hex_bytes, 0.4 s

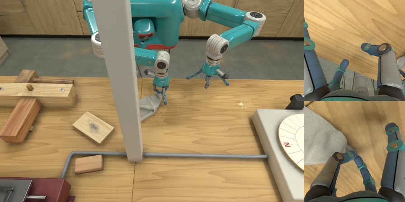R 43 766 723, -1 100 1, 96 1 28, 0, tips 0 -5 123, 75 0 122, 0 8 123, -84 0 118. L 267 663 691, 1 100 0, -25 0 -97, 38, tips 0 26 123, 96 0 109, 0 -26 123, -95 0 110. Camera 1642, 0 76 65, 100 0 0

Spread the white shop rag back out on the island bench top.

7CB740517800800800FFF800800800800800800800800800800800800800800800800800800B1A800800800800800800800800800800800800
